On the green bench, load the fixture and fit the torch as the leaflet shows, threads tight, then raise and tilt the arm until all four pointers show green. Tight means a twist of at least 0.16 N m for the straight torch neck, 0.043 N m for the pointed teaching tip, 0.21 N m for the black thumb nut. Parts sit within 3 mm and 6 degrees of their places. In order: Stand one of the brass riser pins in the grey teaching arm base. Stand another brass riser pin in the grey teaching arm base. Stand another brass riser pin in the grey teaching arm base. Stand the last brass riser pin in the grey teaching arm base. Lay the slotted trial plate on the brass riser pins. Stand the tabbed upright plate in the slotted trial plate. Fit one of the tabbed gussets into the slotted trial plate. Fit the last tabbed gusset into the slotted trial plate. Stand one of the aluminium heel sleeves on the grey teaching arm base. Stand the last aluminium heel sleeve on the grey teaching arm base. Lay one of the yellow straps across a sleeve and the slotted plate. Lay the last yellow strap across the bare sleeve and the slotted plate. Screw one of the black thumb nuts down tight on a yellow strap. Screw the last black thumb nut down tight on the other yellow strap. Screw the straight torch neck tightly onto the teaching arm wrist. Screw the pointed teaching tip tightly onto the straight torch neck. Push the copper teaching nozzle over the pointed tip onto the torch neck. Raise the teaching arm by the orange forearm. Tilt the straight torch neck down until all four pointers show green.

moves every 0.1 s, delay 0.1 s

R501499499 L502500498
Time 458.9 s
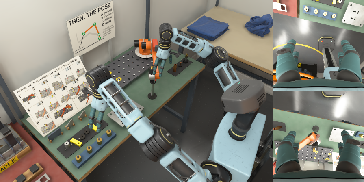C545 R534707509500600500448500415112t519434631i519566631m481566631r481434631e602686501 L464689406500600500552500586112t519566631i519434631m481434631r481566631e515670362

R501498499 L502498498
R501494499e498495499 L502494498e499496503
R501488498e498488499 L501489499e499490502
R501481498e498481500 L501482499e499482501
R501475498e498476499 L501475498e500478504
R501469499e496472498 L502469498e501477509
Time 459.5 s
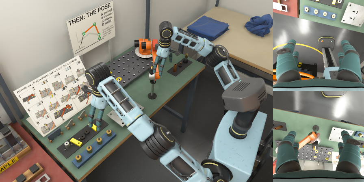C545 R534704509500600500448500414112t519434631i519566631m481566631r481434631e602682501 L464685406500600500552500586112t519566631i519434631m481434631r481566631e515667362

R501467499e496471497 L502468499e503475511
R501467499e496471498 L502469499e503475509
R501470499e497472499 L501471499e501474505
R501470499e498471499 L501470498e501474504
R501471499e498471499 L501471498e500473503
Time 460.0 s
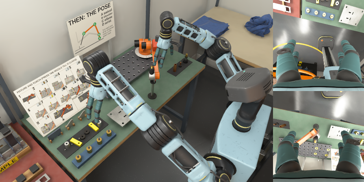C545 R534690509500600500448500414112t519434631i519566631m481566631r481434631e602670500 L464672406500600500552500586112t519566631i519434631m481434631r481566631e516655364

R501471499e498471499 L502471498e499473502
R501472499e498472499 L502472499e498474500
R501471499e498472499 L502471498e499474502
R501471499e498472499 L501472498e499474502
R501470498e498471499 L501471498e499474502
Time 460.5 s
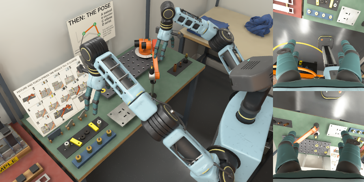C545 R534678509500600500448500414112t519434631i519566631m481566631r481434631e602658500 L464660406500600500552500586112t519566631i519434631m481434631r481566631e516643364

R501471498e498471499 L502472498e499474502
R501472498e498472499 L502473498e499474501
R501472499e498473499 L502473498e499475501
R501472499e498473499 L502472498e499475502
R501473499e498473500 L502474499e498475501
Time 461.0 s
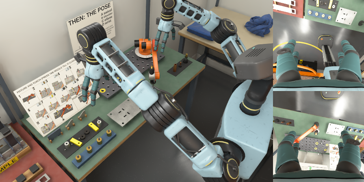C545 R534666509500600500448500414112t519434631i519566631m481566631r481434631e602646500 L464648406500600500552500586112t519566631i519434631m481434631r481566631e516631364

R501477499e500475501 L502478499e496474494
R501483499e500481501 L502484498e496480494
Le497489496
R501496498
hold
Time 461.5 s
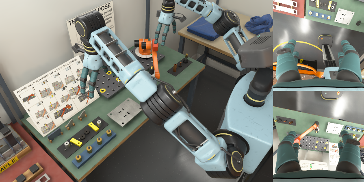C545 R534658509500600500448500415112t519434631i519566631m481566631r481434631e602636501 L464639406500600500552500586112t519566631i519434631m481434631r481566631e515620361

hold
B501499500
B505497499
B510492497
B517487494
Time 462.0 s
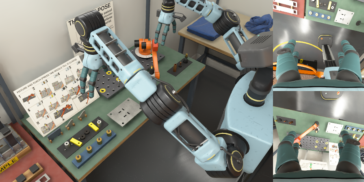C545 R534657509500600500448500415112t519434631i519566631m481566631r481434631e602636502 L464639407500600500552500586112t519566631i519434631m481434631r481566631e515620362

B524482493
B530477491
B534473489
L502499502 B539469488
B544466487
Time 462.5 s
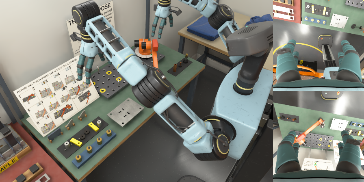C545 R531658527500600500446500416112t519434631i519566631m481566631r481434631e599636517 L458639427500600500554500584112t519566631i519434631m481434631r481566631e508621381

B547464486
B549462485
B552459484
B554458483
B554458483
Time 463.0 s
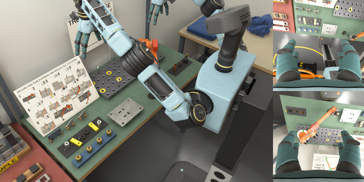C545 R528657561500600500441500419112t519434631i519566631m481566631r481434631e596636548 L450639464500600500559500581112t519566631i519434631m481434631r481566631e498621416

B554458483
B553458484
B551460485
B549462485
B546465486
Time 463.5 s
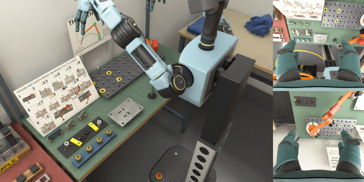C545 R527657600500600500437500423112t519434631i519566631m481566631r481434631e594636582 L443639509500600500563500577112t519566631i519434631m481434631r481566631e488620456

B542468487
B537471488
B532475490
B527479492
B521484494
